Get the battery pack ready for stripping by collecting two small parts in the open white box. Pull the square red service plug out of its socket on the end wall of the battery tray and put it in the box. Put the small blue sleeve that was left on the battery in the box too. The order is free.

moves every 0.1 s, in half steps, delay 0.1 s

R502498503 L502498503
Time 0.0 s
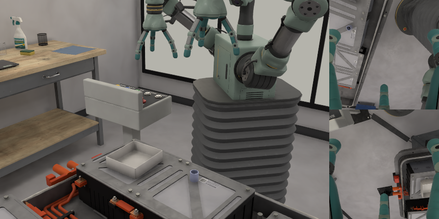C522 R491583592500600500517500401142t500418647i571541647m429541647e493536662 L532560510500600501483499599142t500582647i571459647m429459647e598523498

hold
L504498499500498500500
L508498494501496502500
L514496485500492503500
L518498477501490504500
L524498468502486506500
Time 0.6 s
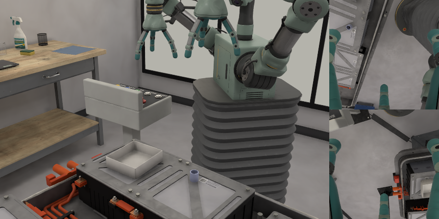C522 R491583592500600500517500401142t500418647i571541647m429541647e493536662 L533560509500600501482499598142t500582647i571459647m429459647e599523498

L530502462503484508500
L535504456503480508500
L539508451505478507500
L544512445507474507500e547534484
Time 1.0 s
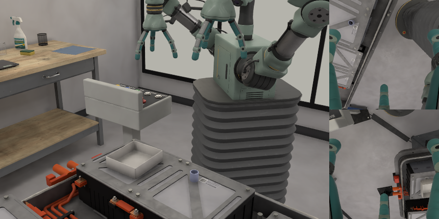C522 R491583592500600500517500401142t500418647i571541647m429541647e493536662 L537561503496600502473497596142t500582647i571459647m429459647e605527495

L546518441509472509500
L549524437509472509500
L552530434510472508500
L552538434512470506500
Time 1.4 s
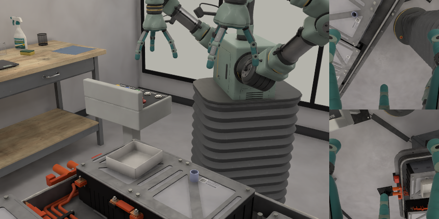C522 R491583592500600500517500401142t500418647i571541647m429541647e493536662 L544564493490599506459491591142t500582647i571459647m429459647e614534492

L550548436515470507500
L548556440515470507500e544582465
L543564443516472506500e537588462
L538572446517474503500e527592462
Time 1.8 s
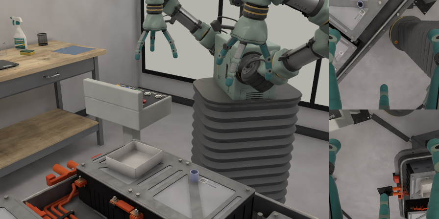C522 R491583592500600500517500401142t500418647i571541647m429541647e493536662 L551571482484598512445481582142t500582647i571459647m429459647e622545487

L529578451518476502500e518592463
L521584456520480501500e511594463
L508586463519482499500e501594463
L498588470518484497500e492592464
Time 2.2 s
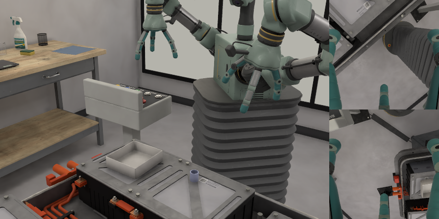C522 R491583592500600500517500401142t500418647i571541647m429541647e493537662 L557584473480596520435472571142t500582647i571459647m429459647e627561481

L487588478517486496500e479590463
L477584484515490494500e470586465
L469580490513492494500e458582464
L461574496511494492500e453572467
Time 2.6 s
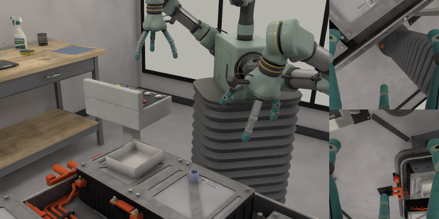C522 R491583592500600500517500401142t500418647i571541647m429541647e493536662 L555599469479594528429466562142t500582647i571459647m429459647e625576476

L454566500509496491500e447564469
L447558505506500491500e441554471
L444548507500500490500e433544471
L441540510498502490500e430536473
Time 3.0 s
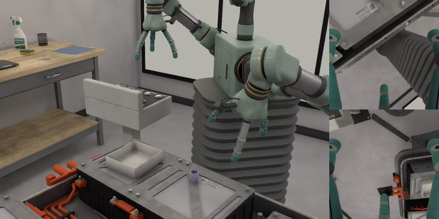C522 R491583592500600500517500401142t500418647i571541647m429541647e493536662 L548611468482593534426465557142t500582647i571459647m429459647e617587471

Re499502496 L441530510493502490500e429526479
L442522511491502491500e432514479
Re498502497 L445514509489500491500e432506484
L448506509488500489500e436496486
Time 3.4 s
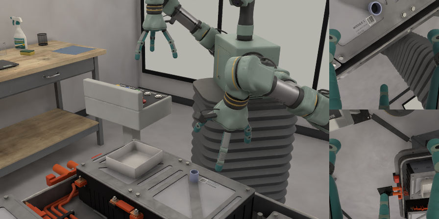C522 R491583592500600500517500401142t500418647i571541647m429541647e493537662 L538617469488594532425471559142t500582647i571459647m429459647e606592467

L451498507486500490500e440488488
L456492504484498491500e444482490
L461488503483498493500
L467484501481498494500
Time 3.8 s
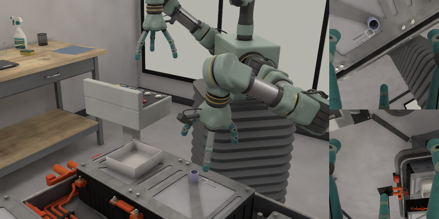C522 R491583592500600500517500401142t500418647i571541647m429541647e493537662 L530618470494597525423480561142t500582647i571459647m429459647e597591465

Re499502496 L470482499481498494500e459474497
L474480498482496495500e466472500
L479476495482494495500e468468500
L481474494481494497500e472466502
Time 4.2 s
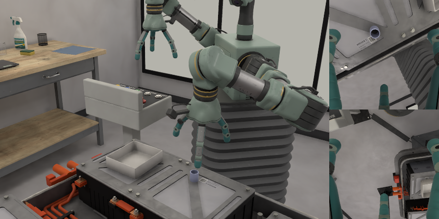C522 R491583592500600500517500401142t500418647i571541647m429541647e493537662 L525617469497599515422488561142t500582647i571459647m429459647e590588464

L487476495483494497500e477470502
L490478497486496498500e482474503
L495480496489496498500e487478502
L498484497490496497500
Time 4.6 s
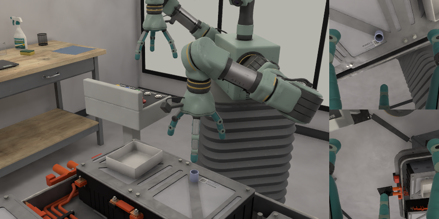C522 R491583592500600500517500401142t500418647i571541647m429541647e493537662 L522613467499600506420496559142t500582647i571459647m429459647e586583465

L498486497492498499500
L499490498494498499500
hold
hold
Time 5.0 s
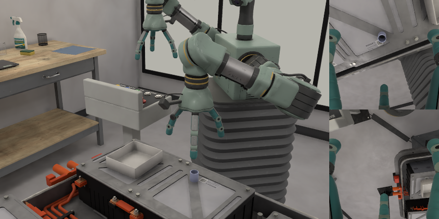C522 R491583592500600500517500401142t500418647i571541647m429541647e493536662 L521611466500600501419499558142t500582647i571459647m429459647e585581465

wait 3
L503494505
L505492507
hold
hold
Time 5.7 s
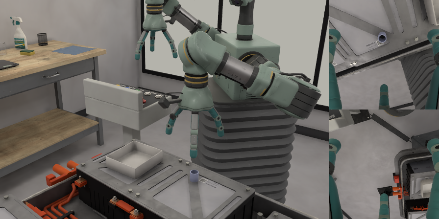C522 R491583592500600500517500401142t500418647i571541647m429541647e493537662 L521611466500600500418500558142t500582647i571459647m429459647e585580465

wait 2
L504498502t500498500i499501500m501501500
L504502502t500493502i491505503m509505503
L504506502t500497500i497502500m503502500
L503508500t500496500i497502500m503502500
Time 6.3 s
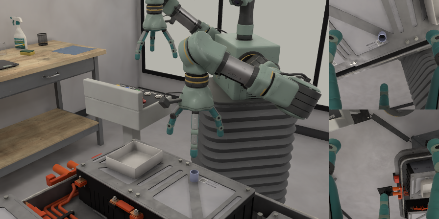C522 R491583592500600500517500401142t500418647i571541647m429541647e493537662 L521611467500600500418500558139t500578647i567461648m433461648e585581465

L503508500t500498499i499500499m501500499
L503510500t500493499i495503499m505503499
L504512502t500495501i495503501m505503501
L504514502t500489503i484509503m516509503
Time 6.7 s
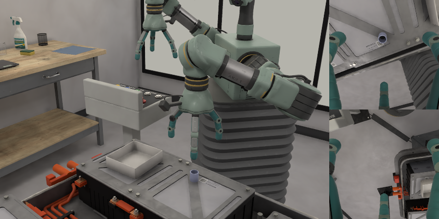C522 R491583592500600500517500401142t500418647i571541647m429541647e493537662 L521613466500600500418500558129t500573647i563464647m437464647e586582465

L504516502t500497500i497502500m503502500
L504516502t500493499i496502499m504502499
L502518503t500495498i498501498m502501498
L501520502t500493499
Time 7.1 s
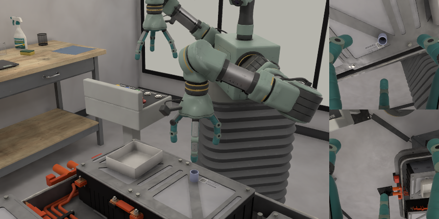C522 R491583592500600500517500401142t500418647i571541647m429541647e493537662 L521616466500600501418500558114t500565647i556468648m444468648e586583465

L503520500t500496500i500500499m500500499
L503520500t500495500i490506500m510506500
L504520502t500501500i498501500m502501500
L503522500t500495500i494504500m506504500
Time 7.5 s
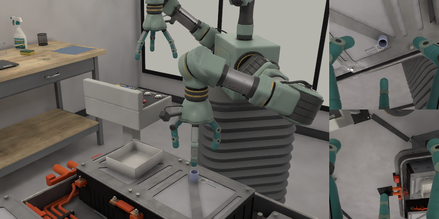C522 R491583592500600500517500401142t500418647i571541647m429541647e493537662 L521620466500600501418500558101t500559647i550471647m450471647e587585464

L504522502t500492500i497502500m503502500
L503522500t500490499i493504499m507504499
L504522502t500492500i497502500m504502500
L503520500t500493500i494503500m506503500
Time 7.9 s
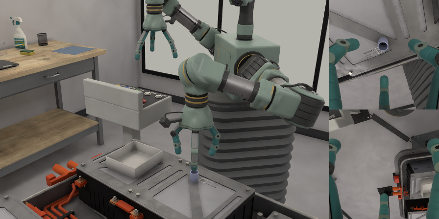C522 R491583592500600500517500401142t500418647i571541647m429541647e493537662 L521624466500600501418500558087t500551647i545474647m455474647e588586464

L504522502t500496500
L502520503t500496500i492504500m508504500
L502520503t500495500i496502500m504502500
L502520503i493504500m504503500
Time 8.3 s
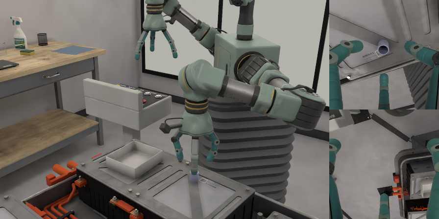C522 R491583592500600500517500401142t500418647i571541647m429541647e493537662 L521628466500600501418500558074t500545647i539477647m461477647e589588464

L504520502t500495500m505503500
L504518502t500495500m508505500
L503518500t500495500i495503500m505503500
L501516502t500491500i495503500m505503500
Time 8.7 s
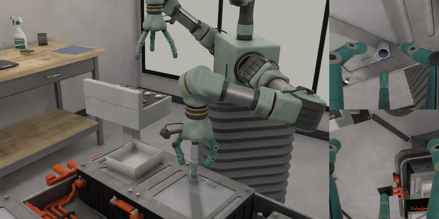C522 R491583592500600500517500401142t500418647i571541647m429541647e493537662 L522632466500600501418500558062t500539647i534480647m467481647e590589464

L501516502t500495500i495503500m505503500
L502512503t500495500i495503500m505503500
L502512503t500497499i495503499m504503499
L504510502t500490497i488507496m512507496
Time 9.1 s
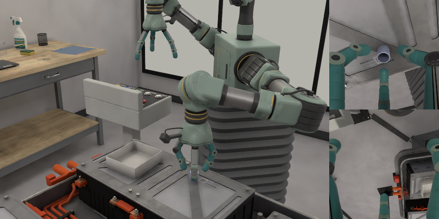C522 R491583592500600500517500401142t500418647i571541647m429541647e493537662 L521635466500600500418500558049t500532647i528483647m472484647e591590464

L504508502t500498500i498501500m502501500
L504504502t500496499i494504498m507504498
L502502503t500503502i504498502m496497502
Lt500502501
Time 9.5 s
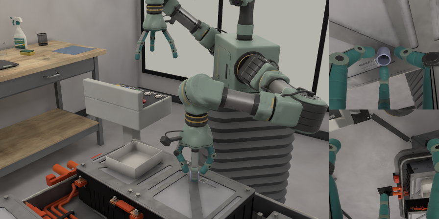C522 R491583592500600500517500401142t500418647i571541647m429541647e493537662 L522637466500600501418500558036t500527646i522487645m478488645e591590464

hold
hold
L501498502t500499500i500500499m499500500
L501500502t500499500i499500500m501501500
L500504500t500496499i495503498m505503498
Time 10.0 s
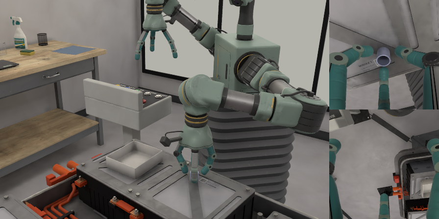C522 R491583592500600500517500401142t500418647i571541647m429541647e493537662 L522637466500600501418500558042t500529647i525486646m475485647e591590464

L500506500t500497500i498501500m503502500
L502506499t500498499i498501499m503502499
L502506499t500495498i495503498m506503498
Lt500499500i500500501m501500500
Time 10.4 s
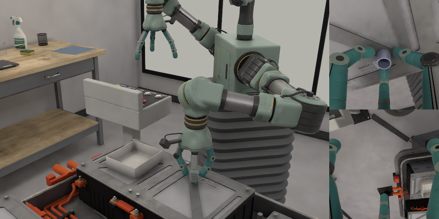C522 R491583592500600500517500401142t500418647i571541647m429541647e493537662 L521639465500600500418500558035t500526646i522487646m478487646e591591464

Lt500497500i496502500m504502499
Lt500495499i494504498m506504498
Lt500501500i500501500m500500501
L502496503t500498499i497502499m503502499
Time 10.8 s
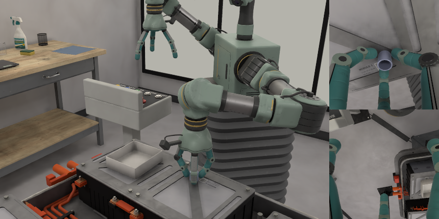C522 R491583592500600500517500401142t500418647i571541647m429541647e493537662 L521639465500600501418500558024t500521645i517490645m484490644e591591464

Lt500499502i500500502m500500502
Lt500498502
Lt500498502i499500502m501501502
Lt500496500i497501501m503502501
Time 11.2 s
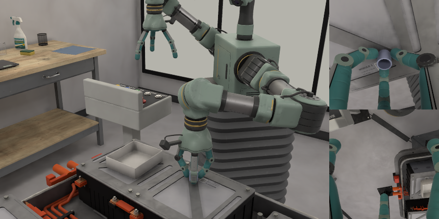C522 R491583592500600500517500401142t500418647i571541647m429541647e493537662 L521639465500600501418500558023t500521647i517490646m484490646e591591464

Lt500494499i496502500m504502500
Lt500499500i495503500m501500500
Lt500497499i496503498m504503498
Lt500494497i492505495m509505495
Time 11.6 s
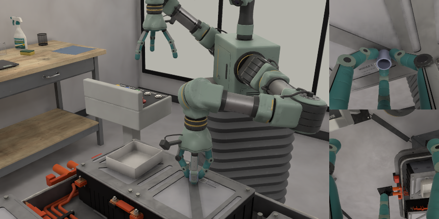C522 R491583592500600500517500401142t500418647i571541647m429541647e493537662 L521639465500600500418500558021t500519647i516491648m484491647e591591464

Lt500493496
Lt500493497
hold
hold
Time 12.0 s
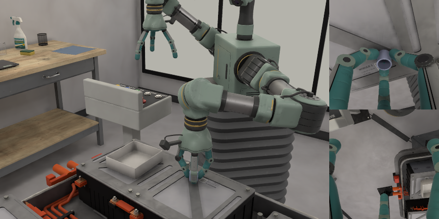C522 R491583592500600500517500401142t500418647i571541647m429541647e493537662 L521639465500600501418500558019t500518646i515491646m486491646e591591464

L502488503498502501500m508505496
L502480503498506501500
L501468504500508500500t500493497i492505496
L497462507500510500500
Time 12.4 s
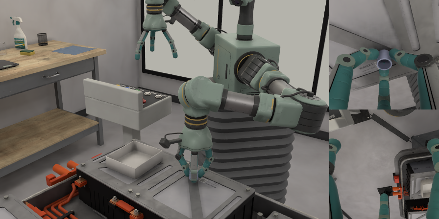C522 R491583592500600500517500401142t500418647i571541647m429541647e493537662 L521638465500600500419500559019t500518647i515491646m485492646e591591464

L491456509500512500500i491505496m509505496
L486452512500516500500
L480450517500518500500t500492497i491506496
L473448521500518500500m510506495
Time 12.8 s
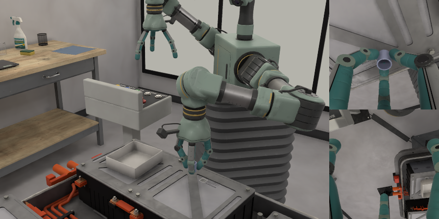C522 R491583592500600500517500401142t500418647i571541647m429541647e493537662 L520631466500600500424499565019t500518647i515491646m485492646e589589464

L467450526500520500500e456456504
L460452530500522500500t500492496i490506495
L454456532500522500500
L449460536500522500500
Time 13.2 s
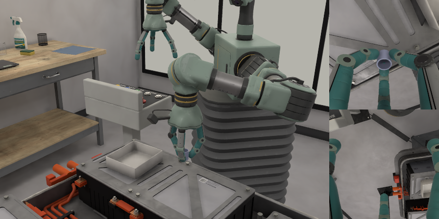C522 R491583592500600500517500401142t500418647i571541647m429541647e493537662 L514624470500600501432499573019t500518647i515491646m486492646e583583465

L444466539498522501500m511506494
L441472541498524501500i490507494
L441478544498524501500
L439482545500524500500
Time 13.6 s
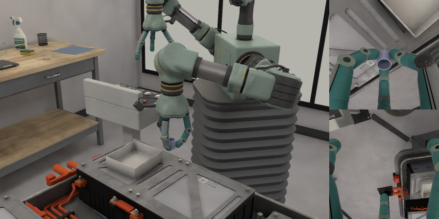C522 R491583592500600500517500401142t500418647i571541647m429541647e493536662 L504619476500600500442500581018t500518646i515491646m486492646e574576466

L439488545501524502500
L438494544501524502500
L441502544501524502500
L444508542500522500500
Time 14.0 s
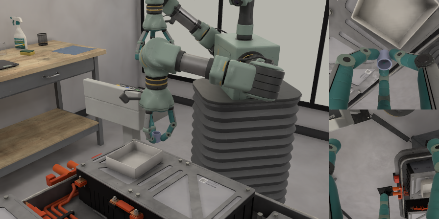C522 R491583592500600500517500401142t500418647i571541647m429541647e493536662 L494617482500600500454500589018t500518646i515491646m486492646e564571469

L447514539500522500500
L451520534500520500500
L457526530500518503500
L467530526500514503500
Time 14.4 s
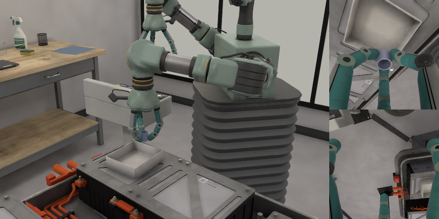C522 R491583592500600500517500401142t500418647i571541647m429541647e493536662 L485620488500600500465500594018t500518646i515491646m486492646e554569472

L475532520
L484532516500504500500
L491530511t500491496m510507495
L496526508
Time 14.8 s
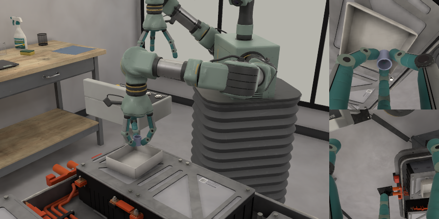C522 R491583592500600500517500401142t500418647i571541647m429541647e493536662 L480626491500600500469500595018t500518646i515491646m486492646e549571474

hold
L502506503
hold
hold
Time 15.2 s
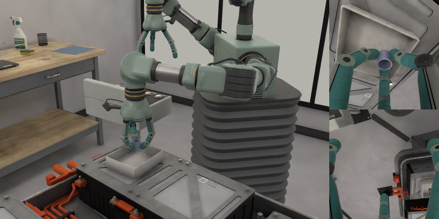C522 R491583592500600500517500401142t500418647i571541647m429541647e493536662 L480629492500600500470500595018t500518646i515491646m486492646e548573474

hold
L501500502
L501504502
L501510502
L502514503
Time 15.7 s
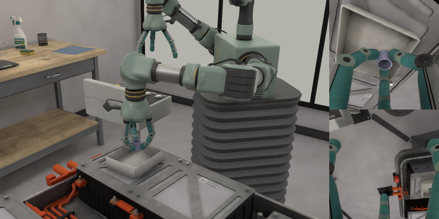C522 R491583592500600500517500401142t500418647i571541647m429541647e493536662 L480630492500600500469500595018t500518646i515491646m486492646e548573473

L502518503
L501520504
L501522502
L501522502
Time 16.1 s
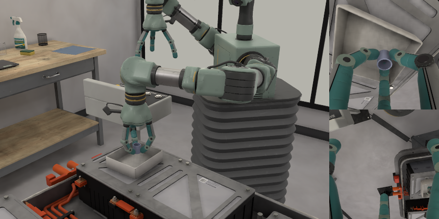C522 R491583592500600500517500401142t500418647i571541647m429541647e493536662 L480633492500600500469500595018t500518646i515491646m486492646e548575473

L501520502
L502518503
L502514503
L502512503
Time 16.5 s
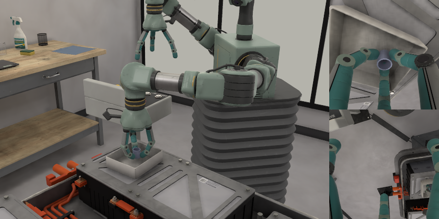C522 R491583592500600500517500401142t500418647i571541647m429541647e493536662 L479637492500600500469500595018t500518646i515491646m486492646e548577473

hold
hold
hold
Lt500493497i493505497m508505496
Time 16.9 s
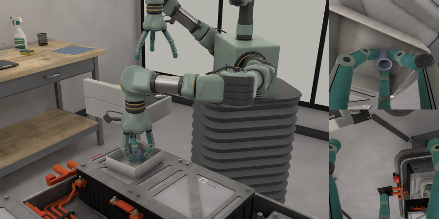C522 R491583592500600500517500401142t500418647i571541647m429541647e493536662 L479638492500600500469500595018t500518646i515491646m486492646e548577473

Lt500498499i497502499m503502499
Lt500501500i501500500m499500500
Lt500502500i502499500m498499500
Lt500503500i503498500m497498500
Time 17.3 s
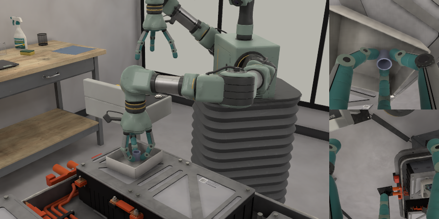C522 R491583592500600500517500401142t500418647i571541647m429541647e493536662 L479638492500600500469500595021t500519647i516491646m485492647e548577473

Lt500504500i503498500m496498500
Lt500504500i503498500m495497500
Li503498500
hold
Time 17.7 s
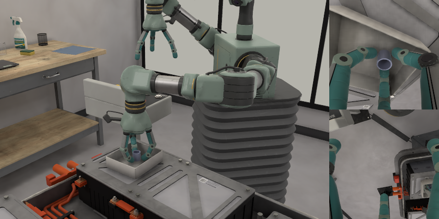C522 R491583592500600500517500401142t500418647i571541647m429541647e493536662 L479639492500600500469500595029t500524647i520489646m481489646e548577473

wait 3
L504490502
L504484502
L502474503
L502468503
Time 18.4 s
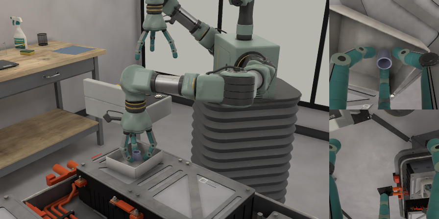C522 R491583592500600500517500401142t500418647i571541647m429541647e493536662 L480638492500600500469500595033t500524647i521488646m479488647e548577473

L502460503
L502452503t500502500i502499500m498498500
L497444507500496500500
L491438511500490500500t500504500i503498500m496498500
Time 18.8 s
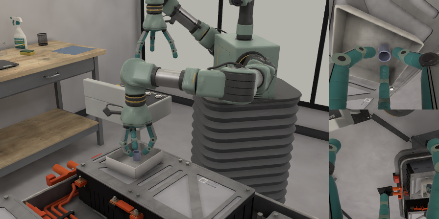C522 R491583592500600500517500401142t500418647i571541647m429541647e493536662 L480632492500600500469500595033t500525647i522488646m479488647e548575473

L479438522500486500500
L470442531500484500500t500504500i503498500m497498500
L461450542500482500500t500503500i503498500m497498500
L453456548500482500500t500504500i504498500m497498500
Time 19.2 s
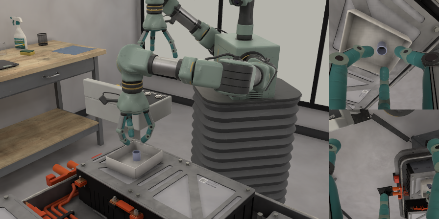C522 R491583592500600500517500401142t500418647i571541647m429541647e493536662 L477623494500600501463499593041t500529647i524486646m475486647e545570476

L446466555500482500500t500503500m497498500
L440474557500480500500t500504500i504498500m497498500
L439486560500480500500t500503500m497498500
L438494561500480500500t500504500i503498500m497498500
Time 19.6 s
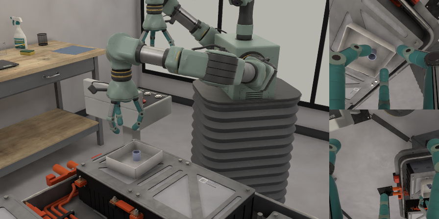C522 R491583592500600500517500401142t500418647i571541647m429541647e493536662 L468617502500600501454499589049t500533647i528484647m472484647e536566482

L438504561498480501500t500503500i503498500m497498500
L439510560498480501500t500504500i503498500m497498500
L441520558498480501500t500503500i503498500m497498500
L445528553500480500500t500504500i503498500m497498500
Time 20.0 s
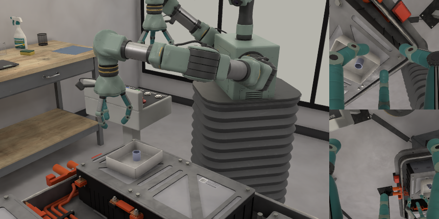C522 R491583592500600500517500401142t500418647i571541647m429541647e493536662 L458618511500600500444500583057t500537647i532482647m468482647e525565491

L450540550500482500500t500504500i504498500m496498500
L455546544501482502500
L461554539500482503500t500503500i504498500m496498500
L469558532500482503500t500504500i504498500m496498500
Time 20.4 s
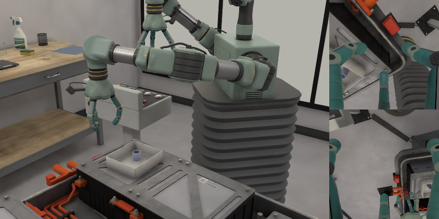C522 R491583592500600500517500401142t500418647i571541647m429541647e493536662 L449624519501600500435500576066t500541647i535479647m465479647e516569499

L477560526498482501500t500504500
L482560523500484500500t500504500i503498500m497498500
L487558516500488500500
L492556513500490500500i502499500m498499500
